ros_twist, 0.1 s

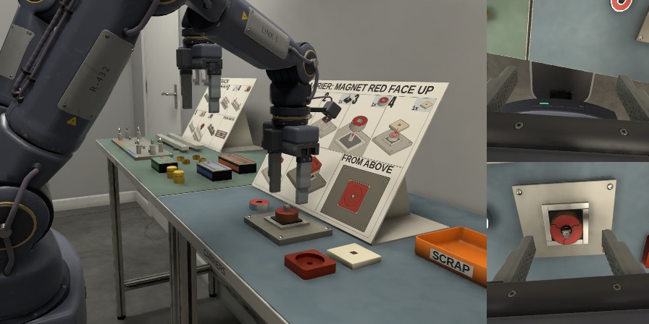R 503 -232 72, 0 0 -100, -8 -100 0, 74. L 446 -5 214, 0 0 -100, 0 -100 0, 110. Camera 36 -797 275, 54 82 -20, 84 -55 1

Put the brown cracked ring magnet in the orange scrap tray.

right_twist: {linear: {x: -0.003, y: 0.002, z: -0.026}, angular: {x: 0.00, y: 0.00, z: 0.00}}
right_gripper: {position: 0.074}
left_twist: {linear: {x: 0.000, y: 0.000, z: 0.000}, angular: {x: 0.00, y: 0.00, z: 0.00}}
left_gripper: {position: 0.110}
